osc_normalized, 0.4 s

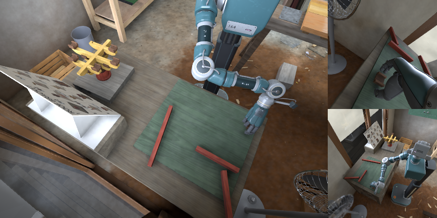R 474 210 875, 0 0 -100, 98 -18 0, 56, tips 14 11 124, 24 82 126, 7 82 125, -10 40 66, -21 39 59. Base. Camera 945 -80 1707, -44 -17 -88, -35 94 0

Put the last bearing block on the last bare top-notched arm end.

[0.000, 0.000, 0.000, 0.000, 0.000, 0.000, 0.31, 0.003, 0.078, 0.004, 0.000, -0.076, 0.000, 0.000, -0.077, 0.000, 0.000, 0.000, 0.000, 0.000, 0.000, 0.000, 0.000, 0.000, 0.000]
